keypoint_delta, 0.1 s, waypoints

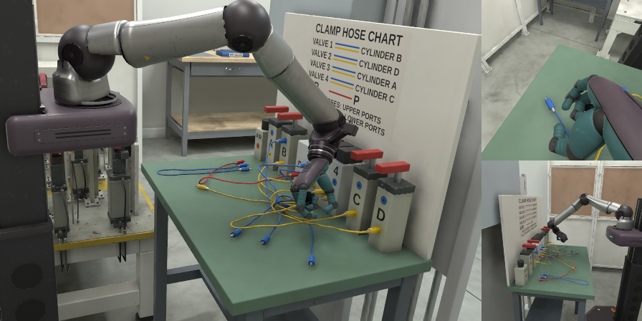R 214 450 932, 36 85 -39, -86 14 -49, 11, tips 17 28 107, 18 66 108, 7 43 74, -10 40 66, -21 39 60. Base. Camera 1393, 2 33 94, 100 -7 0

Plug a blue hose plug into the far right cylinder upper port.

R498510487493499488482500492t499500499i500501500m500500500r500500500l500500500 B500500500
